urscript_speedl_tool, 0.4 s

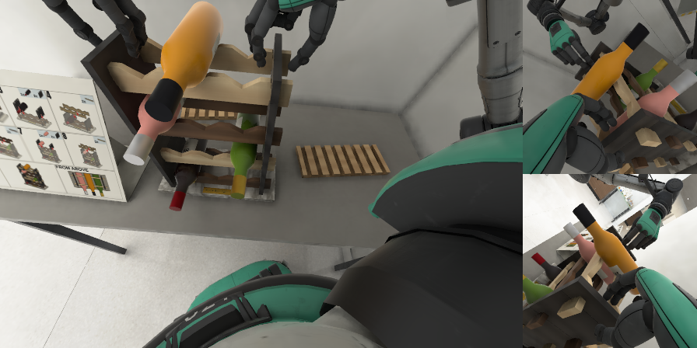R 37 147 307, -16 95 27, -99 -17 2, 36, tips 15 22 124, 23 72 125, 7 73 125, -10 41 64, -22 40 58. L -212 146 319, 2 97 23, -100 2 3, 37, tips 14 -21 125, 23 -72 126, 7 -73 125, -10 -41 65, -22 -40 58. Base. Head -27 50. Camera 500, 6 84 54, 100 -7 0

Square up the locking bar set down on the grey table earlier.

speedl(in_tool([-0.024, 0.017, -0.091, 0.00, 0.00, 0.00]), a=5) # right
rq_move(159) # right
set_thumb([0.000, 0.000, 0.000]) # right
set_index([0.000, 0.000, 0.000]) # right
set_middle([0.000, 0.000, 0.000]) # right
set_ring([0.000, -0.003, 0.000]) # right
set_little([0.001, -0.003, 0.004]) # right
speedl(in_tool([-0.023, -0.001, -0.092, 0.00, 0.00, 0.00]), a=5) # left
rq_move(157) # left
set_thumb([0.000, 0.000, 0.000]) # left
set_index([0.000, 0.000, 0.000]) # left
set_middle([0.000, 0.000, 0.000]) # left
set_ring([0.000, 0.003, 0.000]) # left
set_little([0.001, 0.003, 0.005]) # left
set_base([0.000, 0.000, 0.000])
set_head([0.00, 0.00])
